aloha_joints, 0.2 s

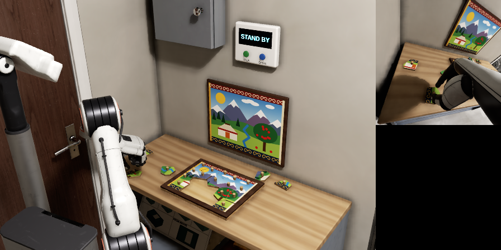R joints -48 22 102 -69 64 105, 575 356 53, 17 13 -98, 76 -65 5, 10, tips 21 44 176, 22 89 178, 9 62 105, -14 57 94, -30 55 85. Torso joints 435. Base. Camera -583 -567 952, 78 44 -45, 47 -88 -5
[-0.836, 0.386, 1.789, -1.196, 1.118, 1.840, 0.07, 0.021, 0.044, 0.176, 0.022, 0.089, 0.178, 0.009, 0.062, 0.105, -0.014, 0.057, 0.094, -0.030, 0.055, 0.085, 0.435, 0.000, 0.000, 0.000]

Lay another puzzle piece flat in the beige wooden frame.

[-0.834, 0.406, 1.803, -1.208, 1.090, 1.881, 0.03, 0.021, 0.049, 0.176, 0.022, 0.084, 0.178, 0.008, 0.062, 0.104, -0.014, 0.057, 0.094, -0.030, 0.055, 0.085, 0.435, 0.000, 0.000, 0.000]
